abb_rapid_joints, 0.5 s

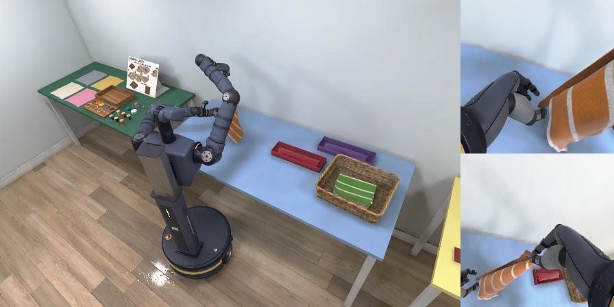R joints 145 18 -108 73 88 -106 81, 556 -167 473, 15 -14 -98, 72 -66 21, 0, tips 15 38 126, 17 51 126, 6 45 63, -11 43 56, -22 42 51. L joints 83 25 -87 98 45 -40 115, 594 -104 134, 1 -82 -58, -100 -5 6, 18, tips 15 -24 124, 15 -70 126, 6 -44 74, -10 -40 66, -21 -39 60. Torso joints 578. Base. Camera -918 -794 1336, 66 30 -69, 32 -94 -10
T_ROB_R: MoveAbsJ [145.1,18.2,-107.8,73.0,88.0,-105.8,80.7], vmax, fine, tool0;
T_ROB_R: g_MoveTo 0.0;
T_ROB_R: Set_thumb [14.6,38.0,125.7];
T_ROB_R: Set_index [16.6,51.4,125.6];
T_ROB_R: Set_middle [6.4,45.0,62.8];
T_ROB_R: Set_ring [-10.5,43.2,55.7];
T_ROB_R: Set_little [-22.0,41.8,50.9];
T_ROB_L: MoveAbsJ [82.7,25.4,-87.2,98.0,45.4,-39.6,114.7], vmax, fine, tool0;
T_ROB_L: g_MoveTo 17.6;
T_ROB_L: Set_thumb [15.0,-24.2,123.9];
T_ROB_L: Set_index [15.1,-69.9,125.6];
T_ROB_L: Set_middle [6.5,-43.7,74.0];
T_ROB_L: Set_ring [-9.9,-40.2,66.3];
T_ROB_L: Set_little [-21.3,-39.2,59.9];
Set_torso [577.9];
Set_base [0.0,0.0,0.0];

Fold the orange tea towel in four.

T_ROB_R: Set_thumb [15.6,53.3,120.8];
T_ROB_R: Set_index [18.5,38.7,120.9];
T_ROB_R: Set_middle [6.4,44.7,62.9];
T_ROB_R: Set_ring [-10.7,43.5,55.4];
T_ROB_R: Set_little [-21.3,41.0,51.2];
T_ROB_L: MoveAbsJ [81.1,21.8,-86.5,96.0,42.4,-40.5,116.2], vmax, fine, tool0;
T_ROB_L: g_MoveTo 17.9;
T_ROB_L: Set_thumb [15.1,-23.9,124.0];
T_ROB_L: Set_index [15.4,-70.3,125.2];
T_ROB_L: Set_middle [6.4,-43.7,74.5];
T_ROB_L: Set_ring [-10.0,-40.2,66.6];
T_ROB_L: Set_little [-21.0,-39.1,60.2];
